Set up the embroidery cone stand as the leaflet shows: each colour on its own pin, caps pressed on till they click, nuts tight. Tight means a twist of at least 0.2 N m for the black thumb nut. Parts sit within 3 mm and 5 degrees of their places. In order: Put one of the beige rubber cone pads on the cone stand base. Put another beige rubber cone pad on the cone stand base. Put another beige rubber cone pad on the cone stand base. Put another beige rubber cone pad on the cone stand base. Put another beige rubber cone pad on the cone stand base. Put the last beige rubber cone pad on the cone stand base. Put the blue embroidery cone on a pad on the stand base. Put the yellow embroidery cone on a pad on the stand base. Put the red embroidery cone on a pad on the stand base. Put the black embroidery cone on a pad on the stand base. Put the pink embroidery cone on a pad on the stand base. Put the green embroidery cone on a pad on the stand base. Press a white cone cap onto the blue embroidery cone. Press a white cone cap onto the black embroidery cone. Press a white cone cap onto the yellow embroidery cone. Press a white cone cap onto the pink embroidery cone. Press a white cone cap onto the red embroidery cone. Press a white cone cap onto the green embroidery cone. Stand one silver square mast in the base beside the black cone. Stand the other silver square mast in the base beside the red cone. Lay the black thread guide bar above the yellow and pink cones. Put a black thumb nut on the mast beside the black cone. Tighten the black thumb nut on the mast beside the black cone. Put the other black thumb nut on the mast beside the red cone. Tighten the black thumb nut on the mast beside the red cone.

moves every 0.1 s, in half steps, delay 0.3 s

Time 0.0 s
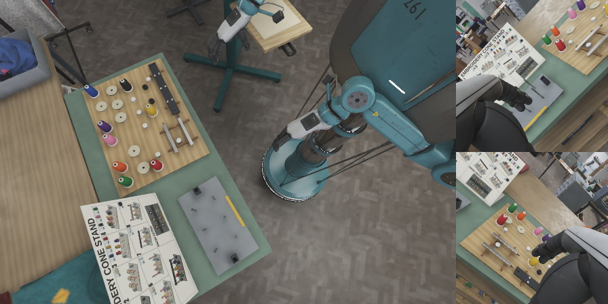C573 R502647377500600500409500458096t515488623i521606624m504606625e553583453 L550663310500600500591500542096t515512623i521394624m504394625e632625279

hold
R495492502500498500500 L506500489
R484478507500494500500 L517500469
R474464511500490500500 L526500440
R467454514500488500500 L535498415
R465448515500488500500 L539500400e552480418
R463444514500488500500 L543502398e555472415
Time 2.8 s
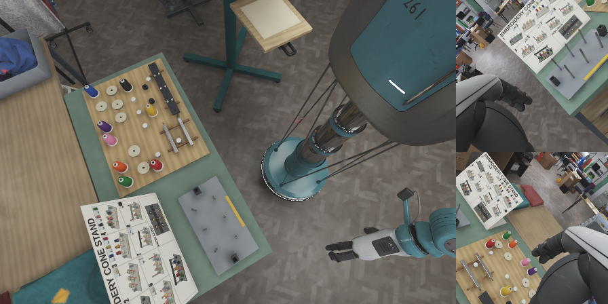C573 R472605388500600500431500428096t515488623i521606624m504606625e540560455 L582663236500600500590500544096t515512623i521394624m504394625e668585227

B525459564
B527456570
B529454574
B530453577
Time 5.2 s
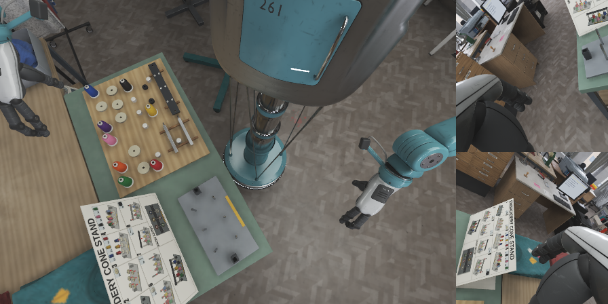C573 R404606305500600500494500400096t515488623i521606624m504606625e413560401 L587664261500600500540500592096t515512623i521394624m504394625e658585311

R500542500e500540500 L500542500e500548509
R500546500e500544500 L500548500e498552510
R500552500e500544500 L500552500e496554511
R500548500e500540500 L500546500e497548508
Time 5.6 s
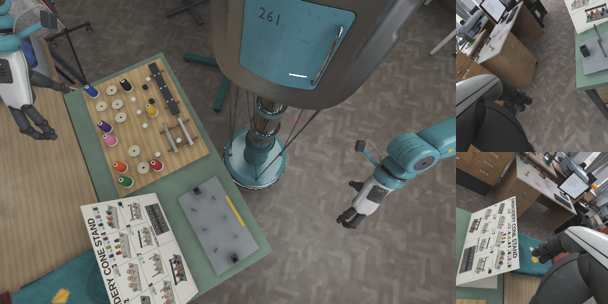C573 R405612305500600500494500400096t515488623i521606624m504606625e413566401 L587669262500600500540500592096t515512623i521394624m504394625e658592312

R500542500e500538500 L500542500e498544505
R500540500e500538500 L500540500e500544504
R500540500e500540500 L500542500e500546504
R500542500e500540500 L500542500e500546504
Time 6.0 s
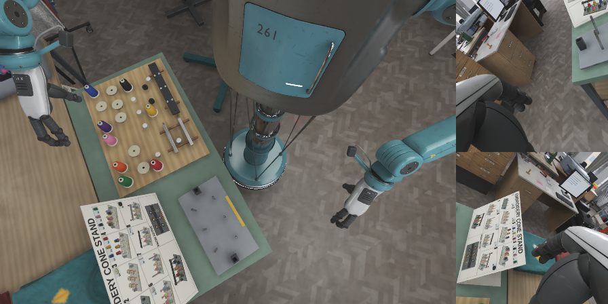C573 R405622305500600500494500400096t515488623i521606624m504606625e413575401 L587680261500600500540500592096t515512623i521394624m504394625e657603314

R500544500e500538500 L500544500e498546505
R500542500e500536500 L500542500e498544505
R500540500e500536500 L500540500e500542504
R500540500e498536501 L500540500e499542503
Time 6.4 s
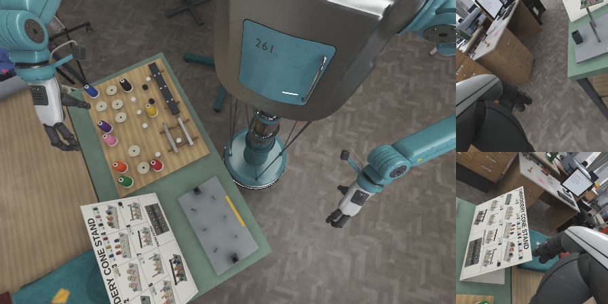C573 R405630305500600500494500400096t515488623i521606624m504606625e413583401 L587687261500600500540500592096t515512623i521394624m504394625e657613315

R500540500e498534501 L500540500e499542503
R500540500e497534499 L500538500e499542503
R500540500e497534499 L500538500e499542503
R500542500e497534499 L500544500e497546503
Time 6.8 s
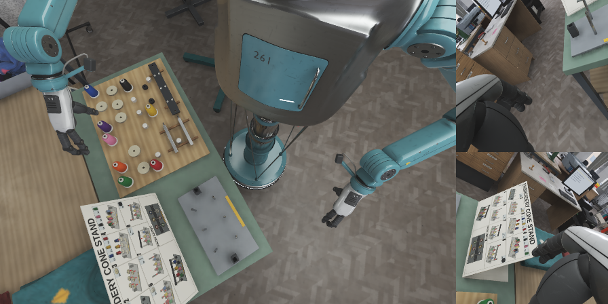C573 R405639305500600500494500400096t515488623i521606624m504606625e413591401 L587696261500600500540500592096t515512623i521394624m504394625e657622316

R500542500e497532499 L500544500e497546503
R500544500e497534499 L500544500e498546505
R500542500e497532499 L498540501e499544503
R500544500e497530499 L500542500e499544503
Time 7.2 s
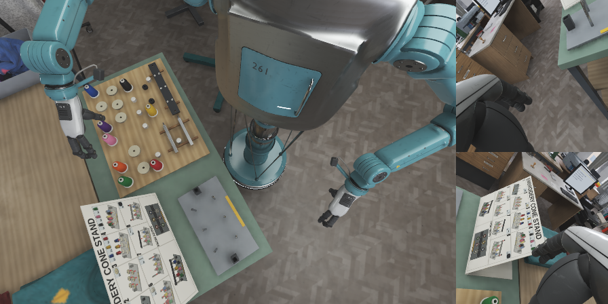C573 R404648305500600500494500400096t515488623i521606624m504606625e412598401 L587706261500600500540500592096t515512623i521394624m504394625e657631317

R500542500e497528499 L500544500e499544503
R500544500e497526499 L500544500e498546505
R500542500e497524499 L500542500e498546505
R500544500e498524496 L501544502e498546505
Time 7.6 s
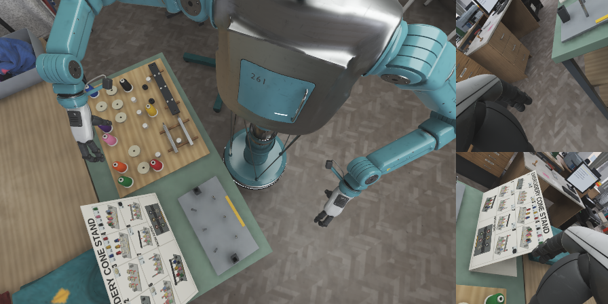C573 R405657305500600500494500400096t515488623i521606624m504606625e412605401 L587715262500600500540500592096t515512623i521394624m504394625e657641318

R500542500e498520496 L500542500e497544503
R500540500e498518496 L500540500e497542503
R500536500500500500500e498518496 L500538500e498542505
R501542502e498518496 L500540500e496544506
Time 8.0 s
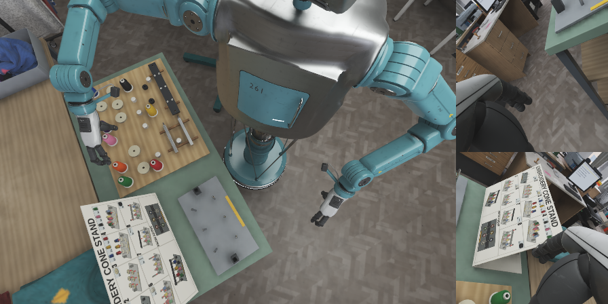C573 R405667305500600500494500400096t515488623i521606624m504606625e411610401 L587724262500600500540500592096t515512623i521394624m504394625e656650319

R500542500e498518496 L500540500e496544506
R500538500e500518496 L500538500e497544508
R500532500e501514497 L500534500e499542507
R500524500e501512497 L500526500e500534504
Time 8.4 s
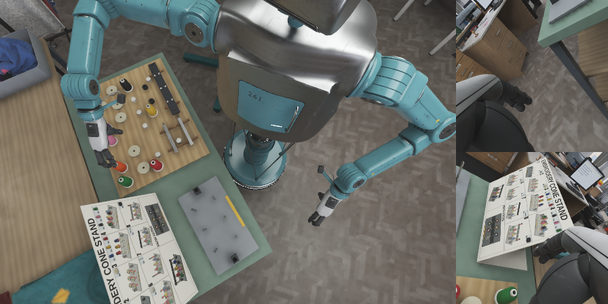C573 R405675305500600500494500400096t515488623i521606624m504606625e411614400 L587733262500600500540500592096t515512623i521394624m504394625e656659320

R500516500e502508499 L500516500e497524508
Re501504502 Le496516511
hold
hold
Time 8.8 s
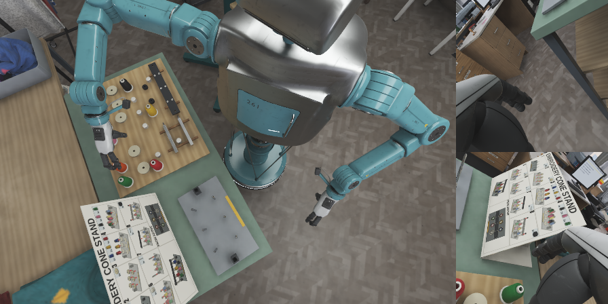C573 R405682305500600500494500400096t515488623i521606624m504606625e411617399 L587739262500600500540500592096t515512623i521394624m504394625e655668321

hold
R500506500t500501500i500499500m500499500
R499514498500502500500t500506501i500494501m500493500 L500502500
R499542494t500511501i500489501m500488500
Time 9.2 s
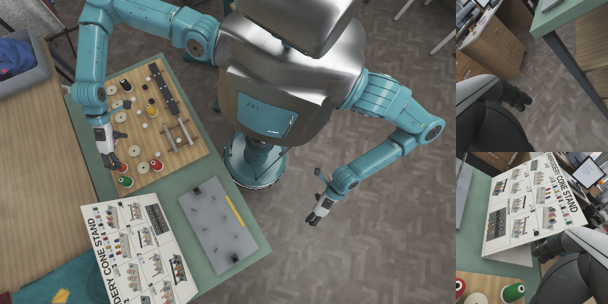C573 R405683305500600500494500400096t515488623i521606624m504606625e411618399 L587740261500600500540500592096t515512623i521394624m504394625e655670322

R500572491t500515501i500486501m500488500
R500590491500502500500t500507501i500495501m500499500
R501590493t500511501i500494501m500497500
R504588494500502500500t500501500i500499500
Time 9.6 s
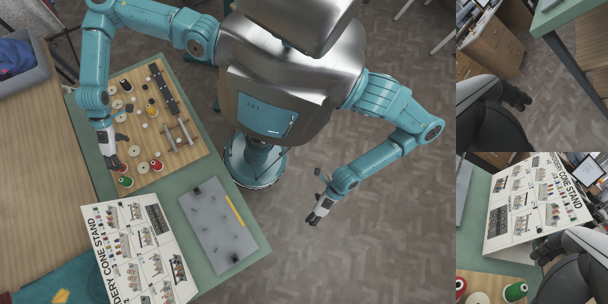C573 R405689305500600500493500400086t515496624i521597625m504597625e411621399 L587741262500600500540500592096t515512623i521394624m504394625e655670322

R504582494t500502499i500499499m500495500
R503566497t500499499i500500499m500495500
R499544498t500505500i500498500m500497500
R499522498t501521499i500487500m500492499
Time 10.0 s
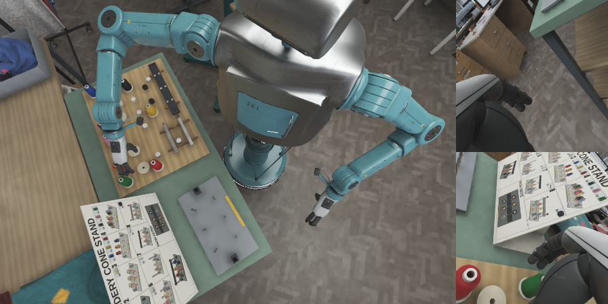C573 R405708303500600500492500400071t515505625i521590626m504593625e410638396 L587741261500600500540500592096t515512623i521394624m504394625e655670322

Rt500499500i500499500m500499500
R500500500500502500500
hold
hold
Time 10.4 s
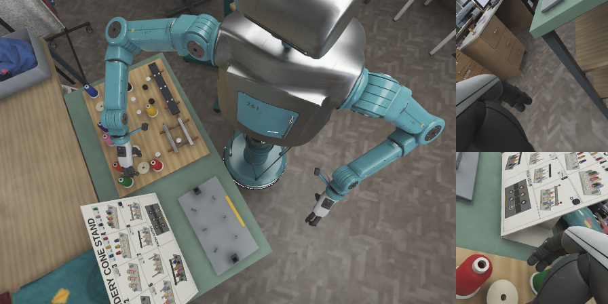C573 R405716303500600500492500400055t516515625i521584626m504587625e412646395 L587741261500600500540500592096t515512623i521394624m504394625e655670322

R499516498
R499536498
R502556499
R501566502
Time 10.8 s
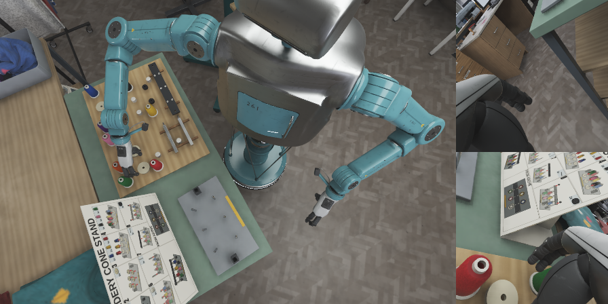C573 R405716303500600500491500400069t515505624i521589626m504589625e412646395 L587741261500600500540500592096t515512623i521394624m504394625e655670322

R501558502
R498540501499500503500
R500522500
hold
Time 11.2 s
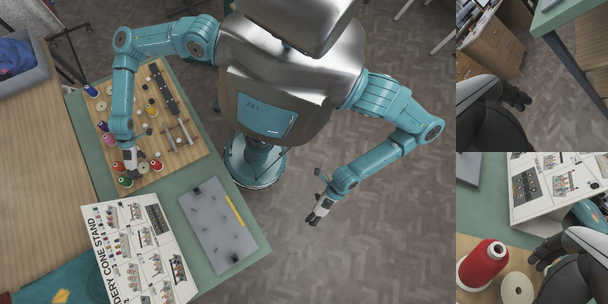C573 R405728303501600500491500400069t515505624i521589626m504589625e414654394 L587741261500600500540500592096t515512623i521394624m504394625e655670322

hold
R501504502t500503500i500498500m500497500
R499506503499500498500t500508500i500492500m500492500
Rt500512500i500489500m500488500
Ri500489500m500488500
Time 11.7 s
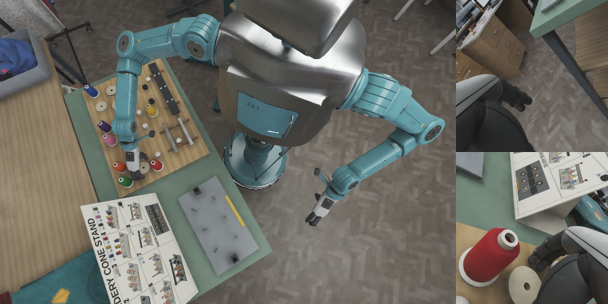C573 R405731302499600500491499400069t515505624i521589626m504588625e415657393 L587741262500600500540500592096t515512623i521394624m504394625e655670322

Rt500512500m500490500
R500504500t500512500i500495500m500495500
R500488500t500512500i500494500m500497500
R500466500t500501500i500499500m500499500
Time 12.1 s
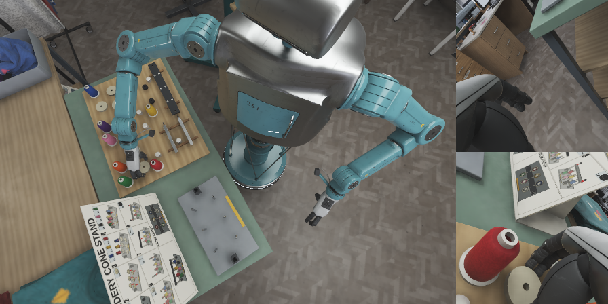C573 R405731303500600499491499400054t515509624i521579626m504577625e415657393 L587741262500600500540500592096t515512623i521394624m504394625e655670322

R502434495t500503499i500497499m500496499
R508412488t501507499i500494499m500494499
R524406474t501512499i500493499
R541414458
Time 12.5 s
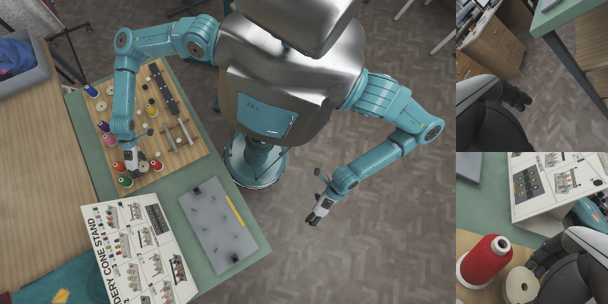C573 R405727303500600499491499400049t515512625i521577626m504575626e414655394 L587741261500600500540500592096t515512623i521394624m504394625e655670322

R558434442t501514499i499492499m500494499
R570456430
R575478426m501493498
R576492425
